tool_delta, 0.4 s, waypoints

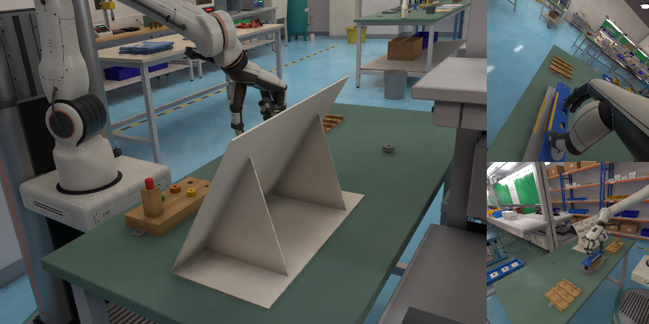R 11 365 1127, 0 100 2, 73 -1 68, 69, tips 37 22 176, 34 112 178, 9 112 178, -14 57 94, -30 55 84. Base. Camera 465, -3 37 93, 100 7 0

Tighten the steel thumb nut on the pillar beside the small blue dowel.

R482479498499498498499t477500500i500500500r500500500l500500500 B500500500
